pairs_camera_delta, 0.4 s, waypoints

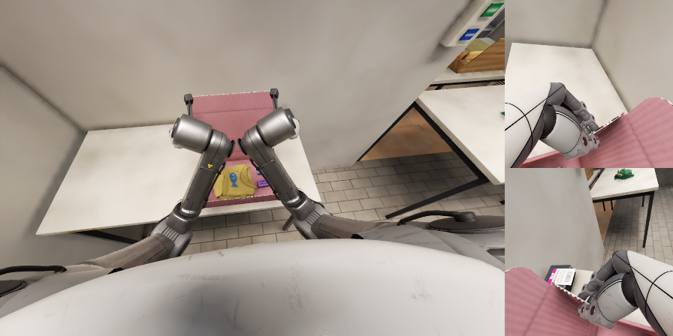R 90 -160 632, -36 -22 91, 93 0 37, 2, tips 17 39 134, 25 56 136, 7 57 135, -11 55 131. L -209 -132 615, 21 -27 94, 95 -17 -26, 3, tips 17 -40 134, 25 -58 135, 8 -59 137, -11 -57 132. Base. Camera 723, 0 -51 -86

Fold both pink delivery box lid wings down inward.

R: position x=+0 y=+22 z=-5 rotation rx=+3.2 ry=-3.5 rz=-1.3 grip=-2 thumb thumb_x=-3 thumb_y=+12 thumb_z=-3 index index_x=-2 index_y=-8 index_z=-3 middle middle_x=+0 middle_y=-5 middle_z=-2 ring ring_x=+0 ring_y=-2 ring_z=-1 | L: position x=+6 y=+21 z=-4 rotation rx=+3.9 ry=+2.9 rz=+2.3 grip=-3 thumb thumb_x=-2 thumb_y=-11 thumb_z=-4 index index_x=-1 index_y=+6 index_z=-2 middle middle_x=-2 middle_y=+12 middle_z=-5 ring ring_x=+0 ring_y=+2 ring_z=-1 | base forward=+0 left=+0 turn_left=+0.0
